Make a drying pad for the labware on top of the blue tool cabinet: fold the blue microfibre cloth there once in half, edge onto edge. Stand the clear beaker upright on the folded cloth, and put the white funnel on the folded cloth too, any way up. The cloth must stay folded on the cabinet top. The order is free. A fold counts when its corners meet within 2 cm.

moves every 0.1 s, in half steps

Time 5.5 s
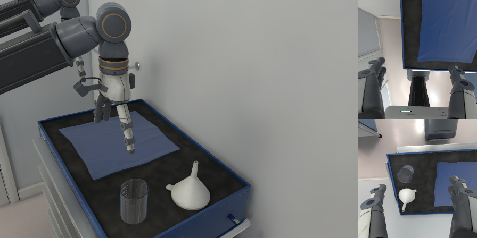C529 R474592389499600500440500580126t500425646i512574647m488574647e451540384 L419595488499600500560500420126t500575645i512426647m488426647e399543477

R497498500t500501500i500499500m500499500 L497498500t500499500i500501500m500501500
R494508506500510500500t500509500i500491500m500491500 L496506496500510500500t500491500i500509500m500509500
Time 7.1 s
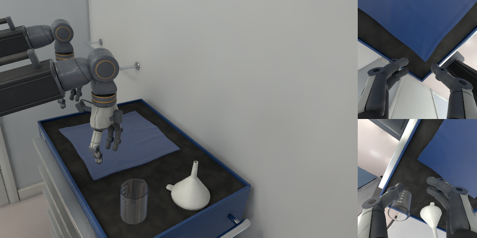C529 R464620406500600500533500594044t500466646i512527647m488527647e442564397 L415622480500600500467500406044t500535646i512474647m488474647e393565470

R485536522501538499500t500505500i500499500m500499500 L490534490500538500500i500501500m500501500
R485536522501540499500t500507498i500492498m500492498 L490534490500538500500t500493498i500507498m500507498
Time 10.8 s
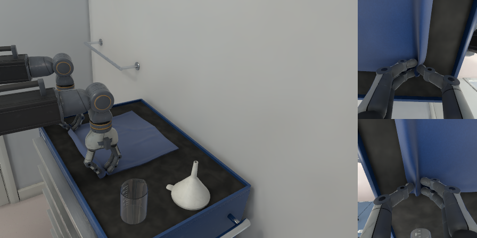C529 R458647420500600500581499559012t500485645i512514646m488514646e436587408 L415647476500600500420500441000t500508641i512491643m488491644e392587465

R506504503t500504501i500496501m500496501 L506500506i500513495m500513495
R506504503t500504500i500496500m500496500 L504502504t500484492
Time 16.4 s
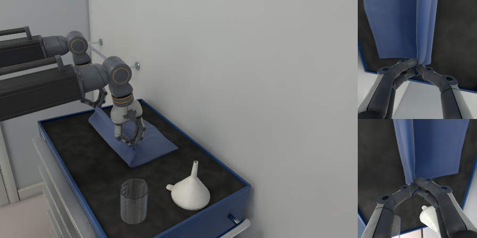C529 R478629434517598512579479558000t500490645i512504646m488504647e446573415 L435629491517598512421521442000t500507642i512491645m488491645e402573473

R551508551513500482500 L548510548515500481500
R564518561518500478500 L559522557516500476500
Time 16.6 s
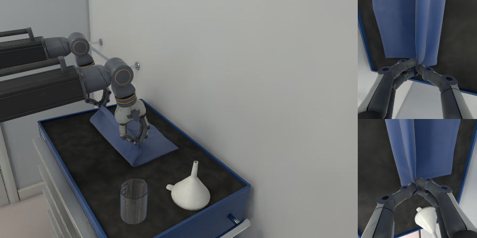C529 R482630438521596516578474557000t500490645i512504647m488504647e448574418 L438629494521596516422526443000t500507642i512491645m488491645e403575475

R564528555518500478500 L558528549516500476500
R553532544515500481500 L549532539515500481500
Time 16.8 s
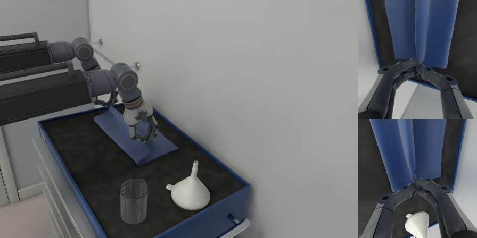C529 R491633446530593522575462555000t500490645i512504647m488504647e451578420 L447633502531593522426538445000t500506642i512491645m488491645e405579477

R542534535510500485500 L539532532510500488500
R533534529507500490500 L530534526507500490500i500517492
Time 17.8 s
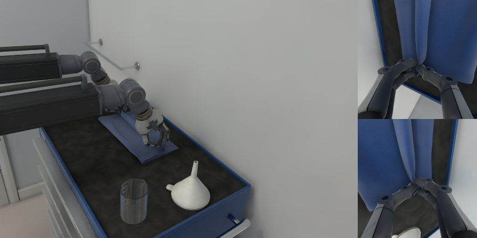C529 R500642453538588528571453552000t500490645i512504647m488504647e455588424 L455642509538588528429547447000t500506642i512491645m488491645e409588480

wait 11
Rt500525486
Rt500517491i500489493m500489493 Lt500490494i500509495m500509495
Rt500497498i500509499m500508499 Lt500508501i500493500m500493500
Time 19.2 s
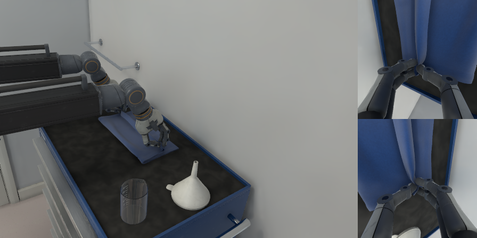C529 R500642453538588528571453552000t500490645i512504647m488505647e455588424 L455642509538588528429547447000t500506642i512491645m488491645e409588480

Rt500482500i500523500m500519499 Lt500522503i500481501m500481501
Rt500478501i500525500m500522500 Lt500525504i500479502m500479502
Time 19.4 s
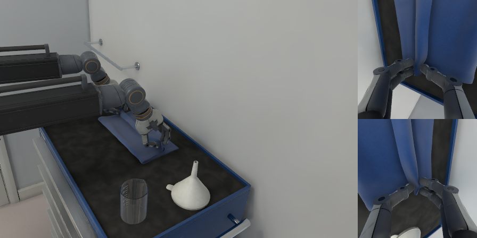C529 R500642453538588528571453552018t500480644i512517646m488515646e455588424 L455642509538588528429547448022t500520644i512480646m488480646e409588480

Rt500482502i500520501m500520501
Rt500492500i500509500m500511500 Lt500507500i500493500m500493500
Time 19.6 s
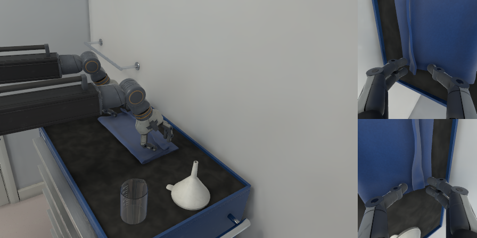C529 R500642453538588528571453552041t500470645i512529647m488528647e455588424 L455642509538588528429547448043t500531646i512471647m488471647e409588480

Rt500498500 Lt500502500i500498500
R500494500m500501500 L497494500
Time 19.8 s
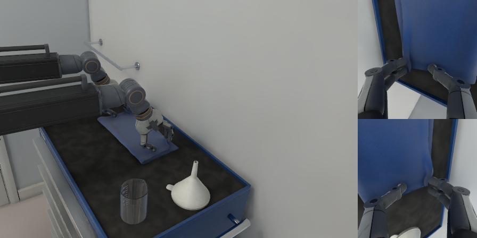C529 R500642453538588528571453552044t500469645i512530646m488530646e455588424 L455642509538588528429547448044t500531645i512470647m488470646e409588480

R503476503 L501474501
R507454504499500501500 L503452506499500501500
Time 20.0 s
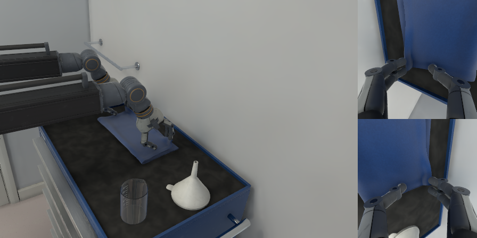C529 R501639454538588528571453552044t500469645i512530646m488530646e455587424 L456639509538588528429547447045t500531646i512470647m488470646e410587480

R510442499501508504500 L486442508493498507500
R512442489504518507500 L457444510487496515500
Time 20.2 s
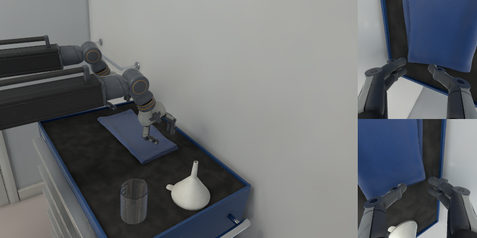C529 R502633453537589527574454549044t500469645i512530646m488530646e457582425 L453633510534590525428543445045t500531646i512470647m488470646e410581482

R513444471511534512500 L425452511481492521500
R515446455515548516500 L402462508478490526500
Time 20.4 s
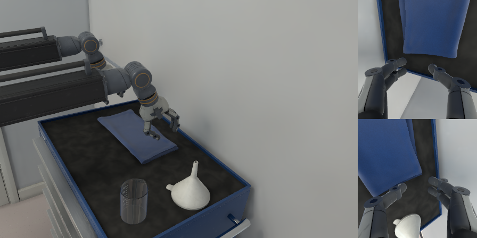C529 R504628450537589526582456536044t500469645i512530646m488530646e459577423 L445629511526595519427533440045t500531646i512470647m488470646e408575485

R517448448517556517500 L391468507475490529500
R517450448517558515500 L388470507475490529500
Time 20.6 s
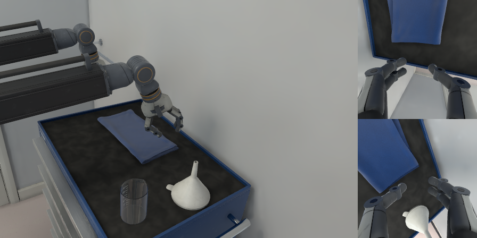C529 R506623444536590523590460515044t500469645i512530646m488530646e461572420 L433626511516598512426520435045t500531646i512470647m488470646e403571489

R517450445517558515500 L388470507475490529500
R515450447517558515500 L394470507478490529500
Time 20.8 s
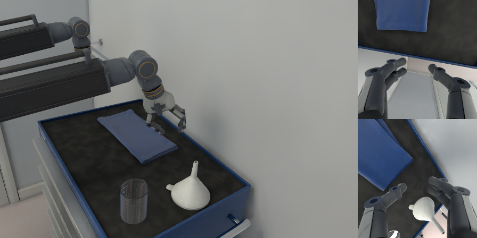C529 R508618439536591521593464493044t500469645i512530646m488530646e462567416 L421623512506600504427507432045t500531646i512470647m488470646e398567494

R517456445517560515500 L429480504484494521500
R518462444517560512500
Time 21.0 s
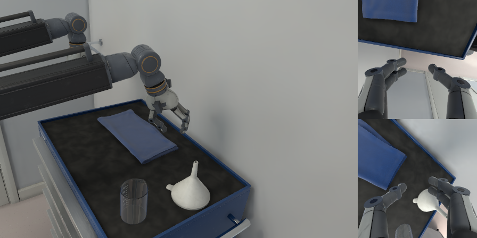C529 R510614433536591519591470471044t500469645i512530646m488530646e464563413 L415621512500600499428499430045t500531646i512470647m488470646e395565497

R520470440518558510500 L494498500
R518478438518558510500
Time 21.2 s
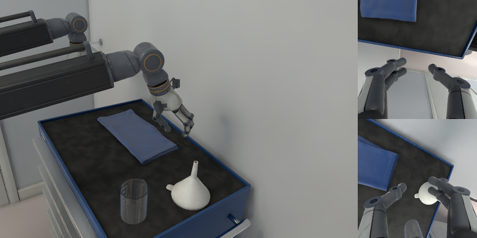C529 R512611426536592517583476450044t500469645i512530646m488530646e466560409 L415621512499600499428498430045t500531646i512470647m488470646e396565498

R519488435517560509500
R521496435517560509500
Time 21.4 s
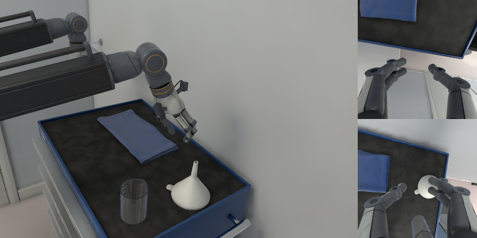C529 R514610420537592515571482432044t500469645i512530646m488530646e468559404 L415621512499600499428498430045t500531646i512470647m488470646e396565498

R521502433518558508500
R523506431520558506500
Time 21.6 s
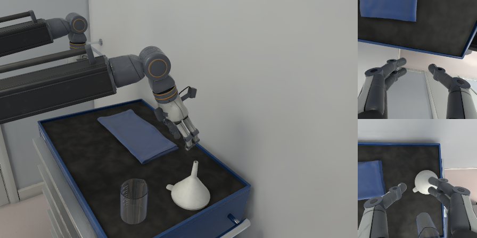C529 R517611413537592513555490417044t500469645i512530646m488530646e470559399 L415621512499600499428498430045t500531646i512470647m488470646e396565498

R521508430518560505500
R520506434517558506500
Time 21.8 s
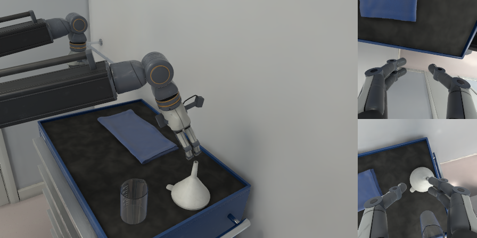C529 R519612405538592511536496407044t500469645i512530646m488530646e472560394 L415621512499600499428498430045t500531646i512470647m488470646e396565498

R512502458511538503500
hold
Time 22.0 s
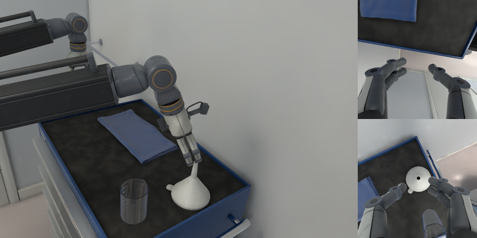C529 R520613401538592510525500403044t500469645i512530646m488530646e473561390 L415621512499600499428498430045t500531646i512470647m488470646e396565498

R499498499
hold
hold
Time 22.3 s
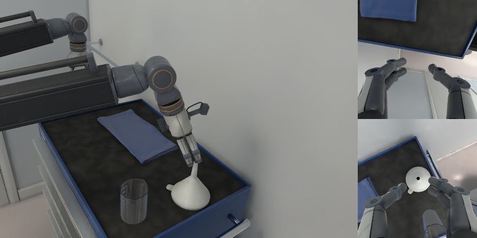C529 R521613401538592510525500403044t500469645i512530646m488530646e473561390 L415621512499600499428498430045t500531646i512470647m488470646e396565498

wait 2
R496494501
hold
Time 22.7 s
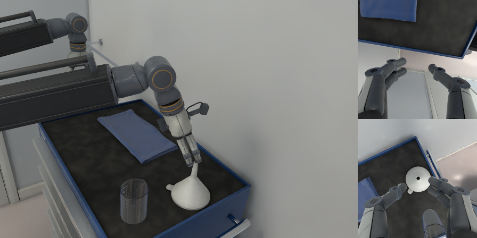C529 R520613402538592510525500403044t500469645i512530646m488530646e473561390 L415621512499600499428498430045t500531646i512470647m488470646e396565498

hold
hold
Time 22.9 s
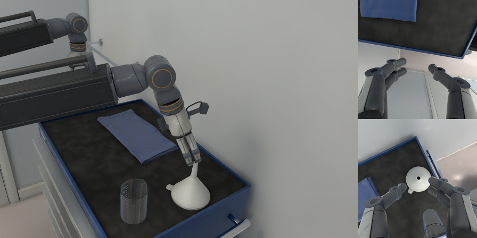C529 R520613402538592510525500403044t500469645i512530646m488530646e473561390 L415621512499600499428498430045t500531646i512470647m488470646e396565498

R506518500501500501500t500504500i500495500m500495500
R514538500
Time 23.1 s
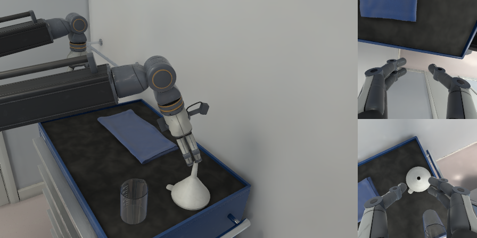C529 R521614402538592510525500403042t500470645i512530646m488529646e474562390 L415621512499600499428498430045t500531646i512470647m488470646e396565498

R517548500t500504500i500495500m500495500
R513546502t500504500i500495500m500495500
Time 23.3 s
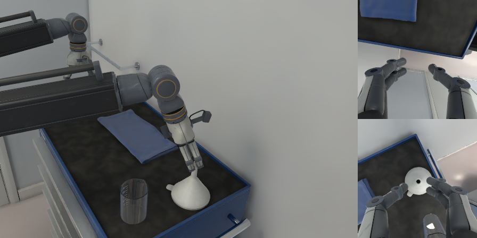C529 R523619402538592510525501403036t500472645i512526646m488525646e476567390 L415621512499600499428498430045t500531646i512470647m488470646e396565498

R508538500t500504500i500495500m500495500
R506526500t500504500i500495500m500495500
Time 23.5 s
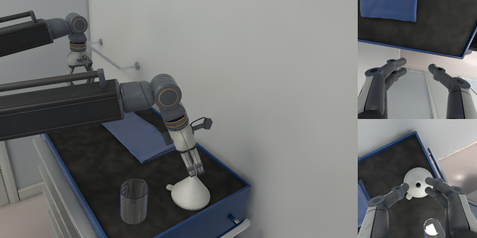C529 R524624402538592510525501403030t500475645i512523646m488522646e477571391 L415621512499600499428498430045t500531646i512470647m488470646e396565498

R501512501t500504500i500495500m500495500
Rt500504500i500495500m500495500
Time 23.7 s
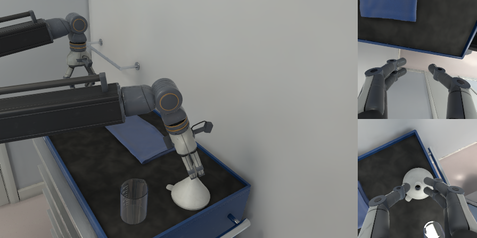C529 R525626402538592510525501403025t500477645i512520646m488520646e477572391 L415621512499600499428498430045t500531646i512470647m488470646e396565498

R497498500t500504500i500495500m500495500
Rt500504500i500495500m500495500
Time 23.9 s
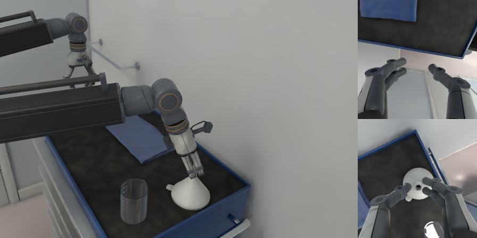C529 R525626403538592510525501403020t500480645i512517646m488517646e477572391 L415621512499600499428498430045t500531646i512470647m488470646e396565498

Rt500504500i500495500m500495500
Rt500504500i500495500m500495500
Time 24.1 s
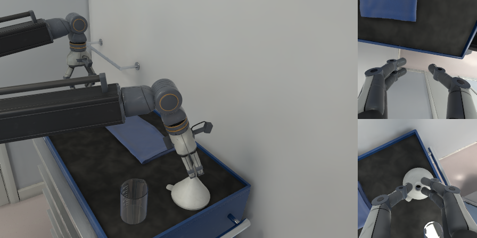C529 R525626402538592510525501403015t500482645i512514647m488514647e477572391 L415621512499600499428498430045t500531646i512470647m488470646e396565498

Rt500504500i500495500m500495500
Rt500504500i500495500m500495500
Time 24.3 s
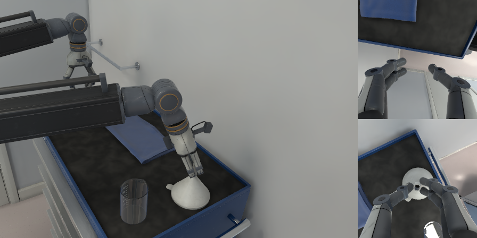C529 R525626402538592510525501403010t500484645i512512647m488511647e477572391 L415621512499600499428498430045t500531646i512470647m488470646e396565498

Rt500499500i500499500m500499500
R499494499t500505498i500496498m500497498
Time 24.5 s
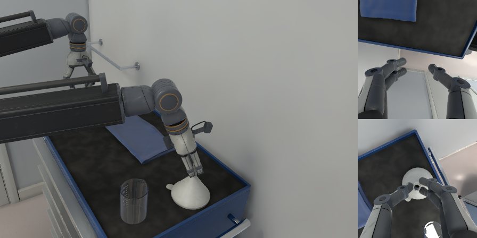C529 R525626402538592510525501403010t500484646i512511647m488511647e477572391 L415621512499600499428498430045t500531646i512470647m488470646e396565498

R499480499t500510496i500493497m500493497
R497462500t500514494i500491496m500491496
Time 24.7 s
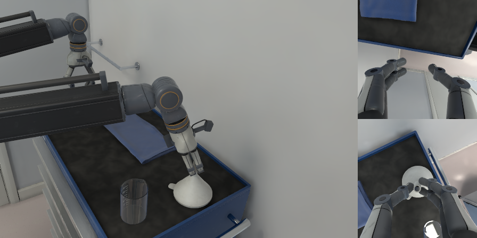C529 R525624402538592510525501403007t500486645i512511647m488509646e477571391 L415621512499600499428498430045t500531646i512470647m488470646e396565498

R496454498t500512495i500491496
R497458500i500490496
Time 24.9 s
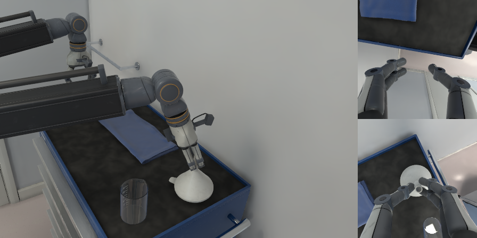C529 R525619402538592510525501403006t500486645i512511647m488509646e477567391 L415621512499600499428498430045t500531646i512470647m488470646e396565498

R499472499m500491497
hold
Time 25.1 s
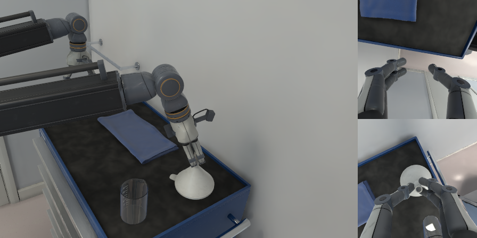C529 R525617402538592510525501403006t500486645i512511647m488509646e477565391 L415621512499600499428498430045t500531646i512470647m488470646e396565498

hold
hold
